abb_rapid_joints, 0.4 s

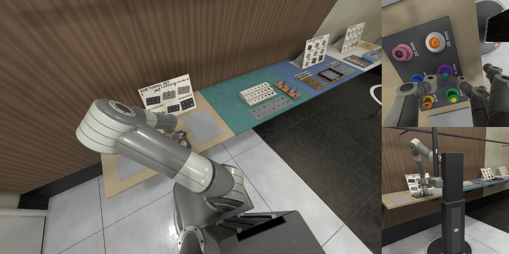R joints -64 49 -49 128 58 45 139, 434 146 51, -2 2 -100, -99 14 2, 6, tips 0 -16 172, 30 95 176, 0 12 174, -30 95 176. Torso joints 862. Base. Camera 7 136 870, 55 -16 -82, -28 -96 0
MoveAbsJ [-63.9,49.0,-48.6,127.9,57.6,45.0,138.9], vmax, fine, tool0;
g_MoveTo 5.6;
Set_thumb [0.0,-16.4,171.9];
Set_index [30.3,94.9,175.9];
Set_middle [0.0,12.5,173.9];
Set_ring [-30.3,95.1,175.7];
Set_torso [861.9];
Set_base [0.0,0.0,0.0];

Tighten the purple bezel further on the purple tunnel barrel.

MoveAbsJ [-63.6,50.1,-48.2,127.4,57.2,45.7,139.6], vmax, fine, tool0;
g_MoveTo 0.0;
Set_thumb [0.0,-14.4,171.9];
Set_index [30.3,107.9,168.9];
Set_middle [0.0,5.4,171.8];
Set_ring [-30.3,107.1,169.7];
Set_torso [860.9];
Set_base [0.0,0.1,0.0];
